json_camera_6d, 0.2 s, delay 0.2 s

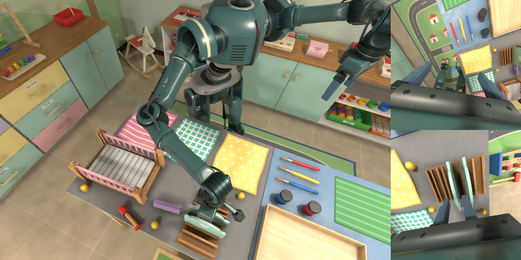R 43 265 671, -6 58 81, -40 73 -55, 29. L 450 -129 629, -4 59 81, -84 43 -35, 110. Base. Camera 846, 4 -59 -81
{"right": {"position": [0.043, 0.265, 0.671], "rotation": [0.914, 0.358, -0.192, -0.402, 0.733, -0.548], "gripper": 0.029}, "left": {"position": [0.450, -0.129, 0.629], "rotation": [0.549, 0.688, -0.476, -0.835, 0.426, -0.347], "gripper": 0.110}, "base": [0.000, 0.000, 0.000]}

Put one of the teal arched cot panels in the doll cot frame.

{"right": {"position": [0.044, 0.268, 0.671], "rotation": [0.915, 0.354, -0.195, -0.401, 0.729, -0.554], "gripper": 0.029}, "left": {"position": [0.450, -0.129, 0.629], "rotation": [0.549, 0.688, -0.475, -0.835, 0.426, -0.347], "gripper": 0.110}, "base": [0.000, 0.000, 0.000]}
